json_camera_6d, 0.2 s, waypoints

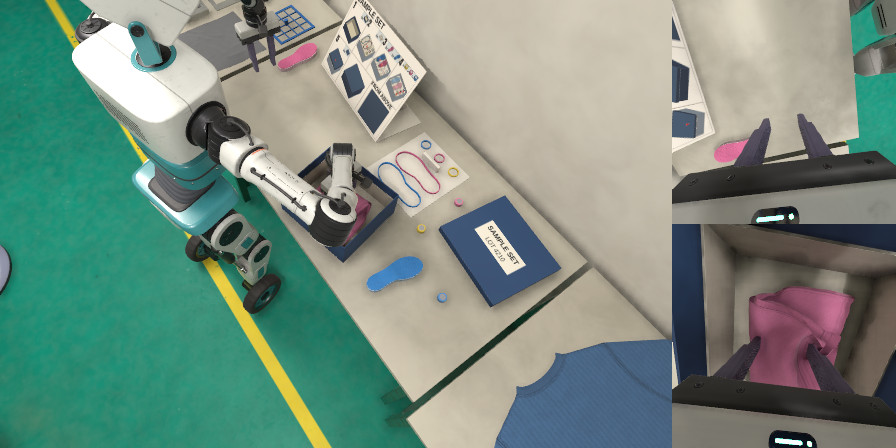R 14 -71 1354, -1 44 90, -69 65 -33, 86. L -240 -536 1413, -1 44 90, -87 44 -22, 51. Base. Camera 1214, 1 -43 -90
{"right": {"position": [0.014, -0.071, 1.354], "rotation": [0.728, 0.619, -0.293, -0.685, 0.651, -0.327], "gripper": 0.086}, "left": {"position": [-0.240, -0.536, 1.413], "rotation": [0.489, 0.786, -0.378, -0.872, 0.435, -0.223], "gripper": 0.051}, "base": [0.000, 0.000, 0.000]}

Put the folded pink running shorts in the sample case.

{"right": {"position": [0.014, -0.069, 1.355], "rotation": [0.728, 0.619, -0.293, -0.685, 0.651, -0.326], "gripper": 0.086}, "left": {"position": [-0.239, -0.536, 1.413], "rotation": [0.489, 0.786, -0.378, -0.872, 0.435, -0.223], "gripper": 0.051}, "base": [0.000, 0.000, 0.000]}
